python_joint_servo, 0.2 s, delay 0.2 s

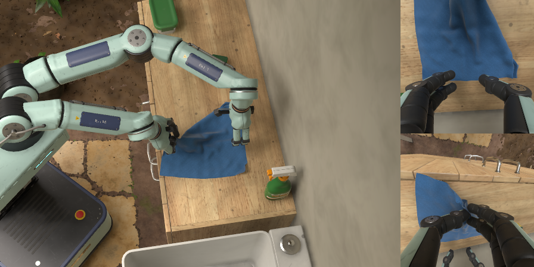R joints -68 81 -31 60 -121 -51 87, 476 460 899, 7 42 -91, -72 65 25, 0, tips 0 -6 173, 15 9 176, -15 8 176. L joints 57 63 68 57 -108 104 -82, 640 618 898, 0 0 -100, -71 71 0, 49, tips 0 37 177, 15 -35 178, -15 -35 178. Torso joints 528. Camera 1002 -119 2509, -25 36 -90, 81 59 1
right.servo_j([-1.189, 1.416, -0.546, 1.045, -2.115, -0.885, 1.523])
right.gripper.move(0.000)
right.move_thumb(0.000, -0.006, 0.173)
right.move_index(0.015, 0.009, 0.176)
right.move_middle(-0.015, 0.008, 0.176)
left.servo_j([0.988, 1.107, 1.178, 0.989, -1.892, 1.811, -1.439])
left.gripper.move(0.049)
left.move_thumb(0.000, 0.037, 0.177)
left.move_index(0.015, -0.035, 0.178)
left.move_middle(-0.015, -0.035, 0.178)
torso.move(0.528)

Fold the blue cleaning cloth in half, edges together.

right.servo_j([-1.189, 1.417, -0.546, 1.042, -2.115, -0.887, 1.524])
right.move_thumb(0.000, 0.014, 0.162)
right.move_index(0.015, -0.010, 0.167)
right.move_middle(-0.015, -0.009, 0.168)
left.servo_j([0.888, 1.134, 1.154, 0.950, -1.901, 1.819, -1.386])
